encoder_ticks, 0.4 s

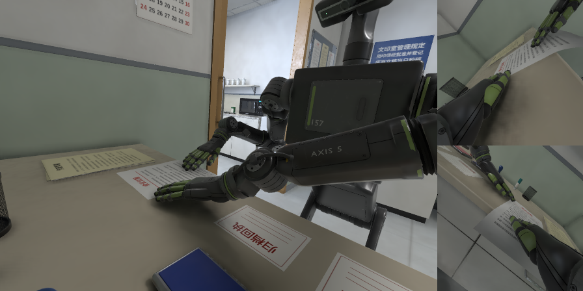R joints -47 16 48 144 65 -63 -21, 240 -348 788, 21 8 -97, 97 14 22, 29, tips 56 104 75, 26 143 98, 5 153 102, -18 145 98, -40 123 85. L joints 86 8 -113 90 46 -16 48, 437 -173 780, 8 -28 -96, -33 90 -29, 30, tips 56 -104 75, 27 -144 97, 4 -153 102, -17 -144 98, -40 -123 86. Torso joints 328. Camera 700 153 1055, -69 -69 -23, -71 70 6
1511,2231,2596,3689,2787,1332,1813,29,56,104,75,26,143,98,5,153,102,-18,145,98,-40,123,85,3027,2139,757,3076,2574,1861,2590,30,56,-104,75,27,-144,97,4,-153,102,-17,-144,98,-40,-123,86,328

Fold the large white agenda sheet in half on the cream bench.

1512,2237,2599,3687,2795,1330,1811,25,56,104,75,26,144,97,5,146,110,-18,144,98,-40,122,86,3039,2130,743,3072,2595,1861,2590,27,56,-104,75,27,-143,97,3,-148,107,-17,-144,98,-40,-123,85,328
